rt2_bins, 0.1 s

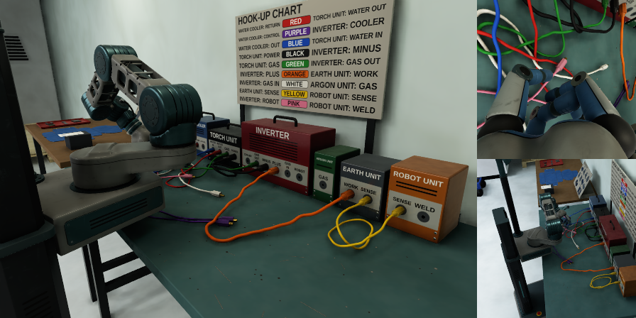R 400 174 74, 37 -55 -74, -83 -56 0, 25, tips 0 -22 157, -12 0 129, 0 22 158, 23 0 97. Base. Camera -303 -678 391, 76 58 -28, 60 -80 -2

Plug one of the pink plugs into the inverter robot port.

0 132 122 125 128 128 128 215 128 128 128 128 128 128 128 128 128 128 128 128 128 128 128
